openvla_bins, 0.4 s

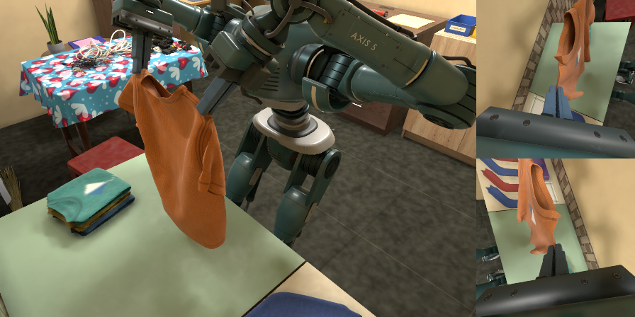R -196 -181 693, -7 100 1, -73 -5 -68, 3. L -51 -84 563, -60 64 49, 59 -5 80, 3. Base. Camera 738, -1 -79 -61

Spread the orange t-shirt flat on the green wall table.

128 128 128 128 128 128 13 128 128 128 128 128 128 12 128 128 128
